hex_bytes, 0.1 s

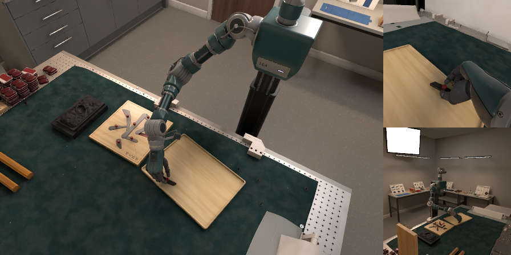R -43 975 491, 37 91 -19, -32 -7 -95, 8, tips 15 30 125, 15 64 126, 7 43 75, -10 40 66, -22 39 60. Base. Camera 1811, 5 78 62, 100 -7 0

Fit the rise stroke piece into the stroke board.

802800806800800800FFB8018298018047E1801800800800800800800800800800800800800
